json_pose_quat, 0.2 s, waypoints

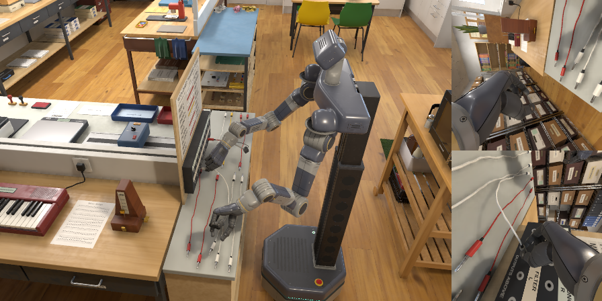R 560 92 104, 70 -1 -72, 1 100 0, 0, tips 15 36 123, 16 58 125, 7 43 68, -10 40 60, -21 39 54. L 445 563 189, 25 66 -71, -93 36 1, 13, tips 16 -27 124, 16 -66 125, 7 -43 74, -9 -40 66, -22 -39 60. Base. Camera 316 1390 1222, 9 -79 -61, -99 -11 -1
{"right": {"position": [0.560, 0.092, 0.104], "rotation": [0.377, 0.007, 0.926, -0.002], "gripper": 0.000, "thumb": [0.015, 0.036, 0.123], "index": [0.016, 0.058, 0.125], "middle": [0.007, 0.043, 0.068], "ring": [-0.010, 0.040, 0.060], "little": [-0.021, 0.039, 0.054]}, "left": {"position": [0.445, 0.563, 0.189], "rotation": [0.313, -0.522, 0.762, 0.218], "gripper": 0.013, "thumb": [0.016, -0.027, 0.124], "index": [0.016, -0.066, 0.125], "middle": [0.007, -0.043, 0.074], "ring": [-0.009, -0.040, 0.066], "little": [-0.022, -0.039, 0.060]}, "base": [0.000, 0.000, 0.000]}

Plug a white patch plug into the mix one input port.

{"right": {"position": [0.570, 0.090, 0.104], "rotation": [0.381, 0.007, 0.924, -0.003], "thumb": [0.018, 0.065, 0.110], "index": [0.022, 0.029, 0.110], "middle": [0.007, 0.043, 0.066], "ring": [-0.010, 0.041, 0.057], "little": [-0.021, 0.040, 0.053]}, "left": {"rotation": [0.313, -0.522, 0.763, 0.219], "index": [0.015, -0.066, 0.125], "middle": [0.007, -0.044, 0.074], "little": [-0.021, -0.039, 0.060]}}
